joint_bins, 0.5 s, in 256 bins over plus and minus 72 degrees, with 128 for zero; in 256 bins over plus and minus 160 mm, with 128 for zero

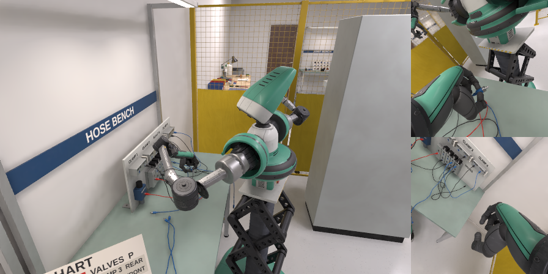R joints 99 116 -65 111 115 -86 -24, 288 -481 384, 0 0 -100, 91 42 0, 11, tips 17 29 107, 18 65 108, 7 44 74, -10 41 66, -22 39 59. L joints 60 69 -51 114 -50 97 115, 299 204 250, -24 -5 -97, 44 89 -15, 0, tips 19 -36 106, 19 -56 108, 7 -45 62, -10 -43 56, -22 -42 51. Torso joints 338. Base. Camera -275 1049 886, 46 -79 -40, -87 -50 -1

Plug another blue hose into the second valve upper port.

128 128 128 128 128 128 128 27 128 128 128 128 128 128 128 128 128 128 128 128 128 128 128 147 88 119 106 108 135 137 0 127 128 129 128 128 128 128 128 128 128 128 128 128 128 128 128 128 128 128
